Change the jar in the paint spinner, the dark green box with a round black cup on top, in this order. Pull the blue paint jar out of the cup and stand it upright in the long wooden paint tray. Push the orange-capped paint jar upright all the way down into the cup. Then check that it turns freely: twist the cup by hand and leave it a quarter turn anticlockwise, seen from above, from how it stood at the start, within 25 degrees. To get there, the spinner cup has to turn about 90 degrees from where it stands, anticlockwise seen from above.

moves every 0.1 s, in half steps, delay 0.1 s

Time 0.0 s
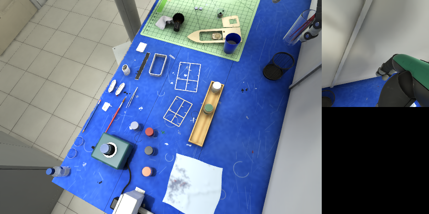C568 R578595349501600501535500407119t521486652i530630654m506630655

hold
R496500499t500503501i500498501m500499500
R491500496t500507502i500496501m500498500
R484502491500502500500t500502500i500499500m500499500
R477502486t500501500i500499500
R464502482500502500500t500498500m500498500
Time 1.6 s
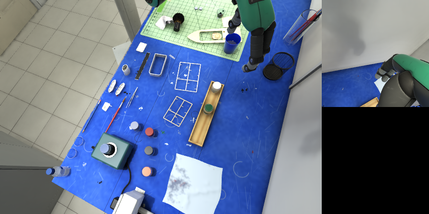C568 R540599329501600500526500403107t521495654i530621655m506624654

R424506461500508500500t500503500i500497500m500499500
R424508461500508500500t500509501i500493501m500496500
R424512461500506502500t500501500i500498500m500498500
R421512460500506502500t500505500i500496500m500497500
R423510459498506500500t500495498i500503499m500498500
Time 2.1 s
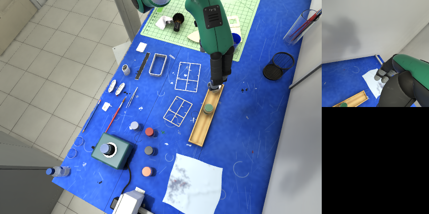C568 R519601318501600501520501402095t521502655i530615655m506619654

R425512459498506500500t500498500i500499500
R425514459500508500500t500505500i500495500m500495500
R424514461500506500500t500501500i500499500m500499500
R422512462500506502500t500505500i500498500m500499500
R422512462500506502500t500498499i500503500m500499500
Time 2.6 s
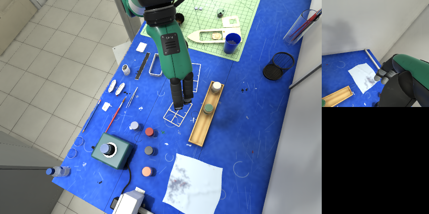C568 R497605307501600501514500401090t521503654i530612655m506616654

R424514461498506500500t500501500i500498500m500498500
R422516462498508500500t500506500i500494500m500496500
R422518462500508500500t500501500i500499500m500499500
R424520461500506500500t500506500i500498500m500497500
R424522463498506502500t500498500i500501500m500499500
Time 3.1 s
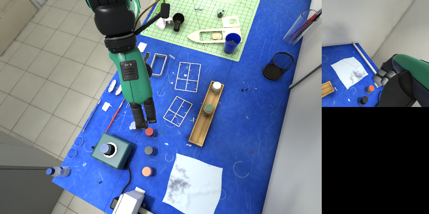C568 R475610296502600501507501400084t522507654i530610655m506613654

R426524463498506500500t500499500
R426522461498506500500i500501500m500499500
R426522461498508500500t500501500i500500499
R426526461498506500500t500508500i500495500m500497500
R428528462498506500500t500499500i500501500m500499500
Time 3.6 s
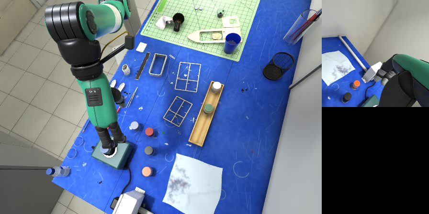C568 R454616285502600501501501400083t521507654i530610654m506611654

R432528464498506500500t500507500i500495501m500496500
R439532468498506502500t500499499i500499500m500497500
R442536472500506502500t500504500i500496500m500499500
R449536475498506500500t500510499i500492499m500496499
R457538477498506500500t500499500i500501500m500499500
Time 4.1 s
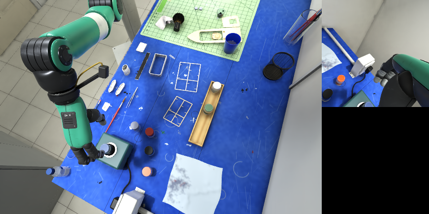C568 R436625275501600501496501400074t522512653i530605655m506608654

R467538484t500499500i501500500m500498500
R475532488498502500500i500501500m500498501
R484522493498502500500t500499500i500499500
R493514493
R497506496
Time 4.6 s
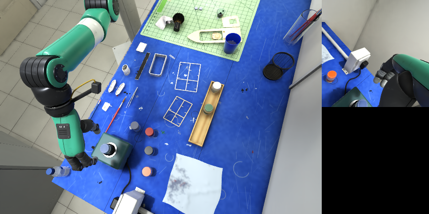C568 R429634272501600500493501400070t521513653i530603655m506604655

hold
R500500500
hold
Rm500499500
R500502500t500502500i500499500
R500508500t500507500i500496500m500497500
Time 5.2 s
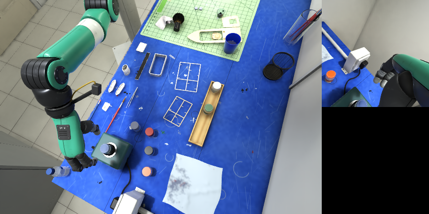C568 R429634271501600500493500400070t521513653i530603655m506603655

R502518500t500501500i500499500m500499500
R502526500t500507499i500495499m500496499
R502532502t500499500i500500499m500499500
R502534502t500504500i500497500m500498500
R502532502t500499500i500499500m500498500
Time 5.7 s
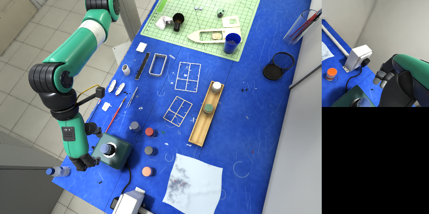C568 R429640271501600500493500400060t522519653i530599654m506600654

R500532502t500503500i500497501m500499500
R500532502t499500500m500498500
R500532502t500505500i500497500
R502532500t500501500i500498500m500497500
R504532499t500504500i500496500
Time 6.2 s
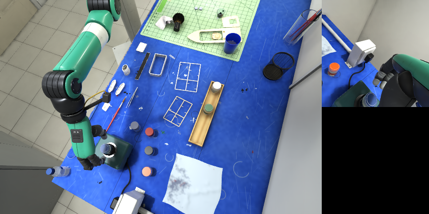C568 R429649272501600500493500400056t521520653i530596655m506598655

R502526500t501508499i500493499m500497499
R502518500t500502500i500498500m500499500
R502510500t500498500i500502500m500499500
hold
hold
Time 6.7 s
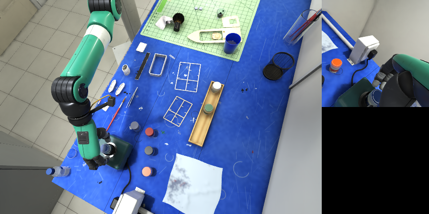C568 R430656271501600500493500400048t522525653i530592655m506595654

hold
Ri500499500
Rt500505500i500495500m500495500
hold
Ri500495500m500495500
Rt500503500i500495500m500495500
Rt500503500i500495500m500495500
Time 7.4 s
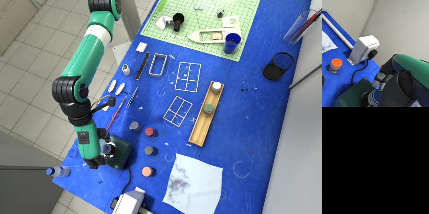C568 R430656271501600500493500400042t522527653i530589655m506590654

Rt500503500i500495500m499495500
Rt500504500i500495500m499495500
Rt500504500i500495500m500495500
Rt500504500i500495500m500495500
Rt499500500i500495500m501500500
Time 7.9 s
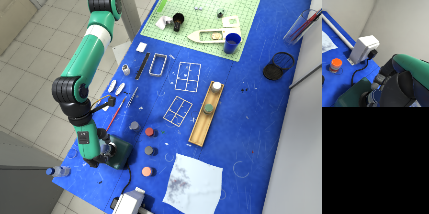C568 R430656271501600500493500400030t522531653i530581655m505582654

Rt500501500i500499500m500499500
Rt501511498i500495498m500497499
Rt502519495i500490496m500493497
Rt501517496m500494498
R500500500t501516496i500489497m500493498
